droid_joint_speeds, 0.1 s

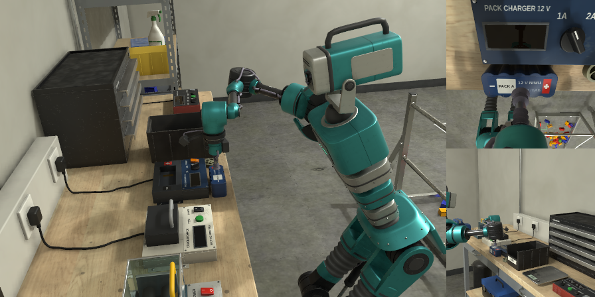R joints 126 46 -92 129 100 -89 69, 405 -122 71, 0 0 -100, 24 -97 0, 0. Torso joints 405. Camera 464 1008 720, -7 -89 -46, -99 10 -5

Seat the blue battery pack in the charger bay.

[-0.10, 0.00, -0.11, 0.06, -0.17, 0.10, 0.05, 1.00, -0.002]
